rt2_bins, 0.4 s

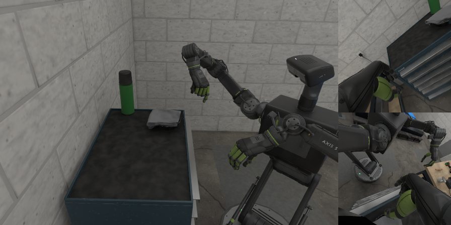R 216 -432 196, -1 -20 -98, 7 98 -21, 47, tips 15 4 124, 15 89 126, 6 44 74, -10 40 66, -22 39 60. L 423 -64 123, 12 -12 -98, -70 69 -17, 28, tips 15 -25 125, 21 -68 126, 4 -68 125, -12 -69 122, -28 -71 109. Camera 1040 188 673, -61 -62 -49, -72 70 2

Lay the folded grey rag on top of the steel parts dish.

1 128 128 128 128 128 128 129 128 128 128 128 128 128 128 128 128 128 128 128 128 128 128 128 128 128 128 128 128 181 128 128 128 128 128 128 128 128 128 128 128 128 128 128 128
